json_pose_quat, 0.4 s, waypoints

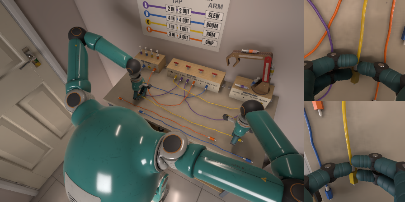R 348 -410 36, 0 0 -100, 100 -8 0, 2, tips 0 -12 130, 12 4 129, -12 9 131. L 366 132 35, 0 0 -100, -100 -2 0, 2, tips 0 12 130, 12 -4 129, -12 -10 131. Base. Camera -105 -336 826, 47 39 -79, 51 -85 -12
{"right": {"position": [0.348, -0.410, 0.036], "rotation": [0.001, 0.736, 0.677, 0.001], "gripper": 0.002, "thumb": [0.000, -0.012, 0.130], "index": [0.012, 0.004, 0.129], "middle": [-0.012, 0.009, 0.131]}, "left": {"position": [0.366, 0.132, 0.035], "rotation": [0.001, -0.715, 0.699, 0.002], "gripper": 0.002, "thumb": [0.000, 0.012, 0.130], "index": [0.012, -0.004, 0.129], "middle": [-0.012, -0.010, 0.131]}, "base": [0.000, 0.000, 0.000]}

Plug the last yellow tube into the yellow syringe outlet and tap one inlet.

{"right": {"position": [0.351, -0.409, 0.037], "gripper": 0.000, "thumb": [0.000, -0.003, 0.124], "index": [0.012, -0.001, 0.126], "middle": [-0.012, 0.001, 0.126]}, "left": {"position": [0.370, 0.132, 0.036], "gripper": 0.000, "thumb": [0.000, 0.003, 0.125], "index": [0.012, 0.000, 0.127], "middle": [-0.012, -0.001, 0.126]}}
